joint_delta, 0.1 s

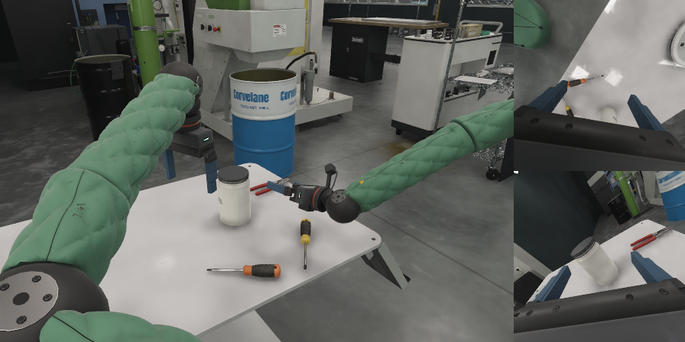R joints 108 29 -126 103 -1 -59 -37, 966 -60 170, 98 15 -11, 10 -92 -38, 110. L joints 108 40 -93 82 102 -100 -25, 887 263 325, 0 0 -100, 92 39 0, 110. Torso joints 611. Camera 220 523 695, 75 -49 -45, -55 -83 -2

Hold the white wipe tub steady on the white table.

R473504508464433578462500 L494488500484494504462500
